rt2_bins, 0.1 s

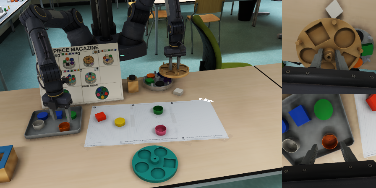R 619 -291 66, 0 0 -100, 42 91 0, 59. L 372 325 108, 0 0 -100, -5 -100 0, 31. Base. Camera 1547 -141 722, -83 19 -53, 24 97 -3

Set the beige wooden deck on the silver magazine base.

0 128 128 128 128 128 128 117 126 120 128 128 128 114 197 128 128 128
